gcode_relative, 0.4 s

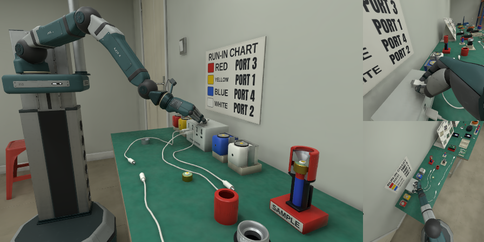R 473 652 903, -12 77 -63, 99 16 0, 4, tips 15 33 124, 16 60 125, 7 44 67. Base. Camera 1161 361 1060, -94 29 -21, 29 96 -1

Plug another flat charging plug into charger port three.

G91 G1 X-1.3 Y-0.8 Z-1.6 A13.0 B2.2 C-3.6 S0.0
M100 (thumb) -0.9 1.1 -0.3
M100 (index) 0.9 -0.8 -0.1
